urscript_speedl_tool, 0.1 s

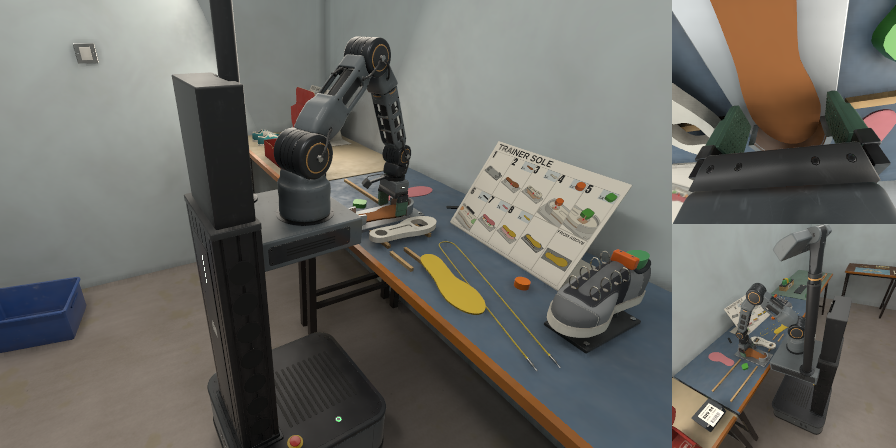R 199 563 1243, -1 100 0, -46 0 89, 94. Base. Camera 599, 0 45 89, 100 -1 0

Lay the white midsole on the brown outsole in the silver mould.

speedl(in_tool([0.021, -0.035, -0.141, 0.06, 0.02, 0.00]), a=5)
rq_move(46)
set_base([0.000, 0.000, 0.00])
